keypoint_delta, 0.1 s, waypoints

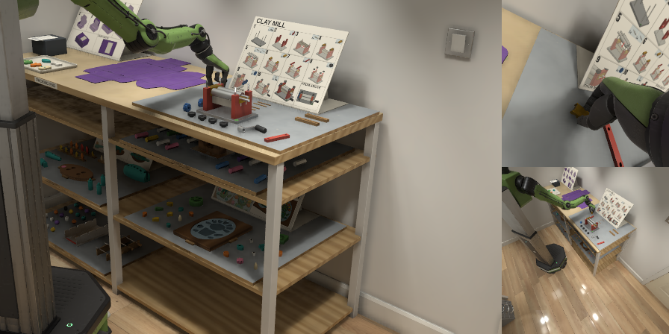R -111 620 2260, -7 99 -7, 93 10 36, 5, tips 17 36 125, 15 67 125, 6 45 63, -10 43 56. Base. Camera 652, 1 38 92, 100 -3 0

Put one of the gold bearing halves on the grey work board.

R501501500503500501494499497t501519493i503483495m500500500r500499501 B500500500
